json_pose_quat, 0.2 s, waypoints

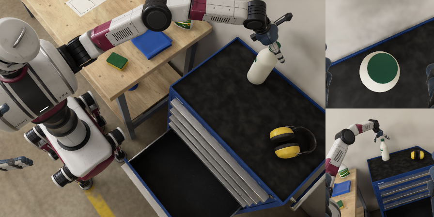R 361 -74 1434, 19 98 -7, 97 -20 -12, 126, tips 0 -75 145, 23 74 147, 0 74 147, -23 74 147. L 527 840 1206, 30 54 -78, 87 -49 -1, 126, tips 0 73 146, 23 -74 147, 0 -73 147, -23 -74 147. Camera 751 72 2048, -31 27 -91, 64 77 1
{"right": {"position": [0.361, -0.074, 1.434], "rotation": [0.465, -0.591, -0.430, -0.499], "gripper": 0.126, "thumb": [0.000, -0.075, 0.145], "index": [0.023, 0.074, 0.147], "middle": [0.000, 0.074, 0.147], "ring": [-0.023, 0.074, 0.147]}, "left": {"position": [0.527, 0.840, 1.206], "rotation": [0.169, -0.816, -0.475, -0.282], "gripper": 0.126, "thumb": [0.000, 0.073, 0.146], "index": [0.023, -0.074, 0.147], "middle": [0.000, -0.073, 0.147], "ring": [-0.023, -0.074, 0.147]}}

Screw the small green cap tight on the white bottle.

{"right": {"position": [0.361, -0.073, 1.434], "rotation": [0.447, -0.576, -0.451, -0.516], "gripper": 0.119, "thumb": [0.000, -0.067, 0.145], "index": [0.023, 0.065, 0.147], "middle": [0.000, 0.065, 0.147], "ring": [-0.023, 0.065, 0.147]}, "left": {"position": [0.526, 0.840, 1.204], "rotation": [0.171, -0.815, -0.471, -0.292], "gripper": 0.119, "thumb": [0.000, 0.067, 0.145], "index": [0.023, -0.065, 0.147], "middle": [0.000, -0.065, 0.147], "ring": [-0.023, -0.065, 0.147]}}
